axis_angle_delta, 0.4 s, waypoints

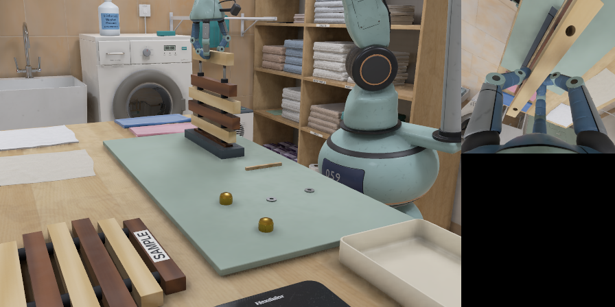R 319 -265 270, -6 1 -100, 98 -17 -6, 15, tips 0 -22 147, 6 10 141, -6 10 141. Base. Camera 1039 795 363, -58 -77 -28, -80 60 1

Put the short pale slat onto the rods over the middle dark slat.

position: -0.1 0.0 -2.4; gripper: 0.0; thumb: 0.0 1.8 -0.8; index: -0.5 -1.0 -0.5; middle: 0.5 -1.0 -0.5
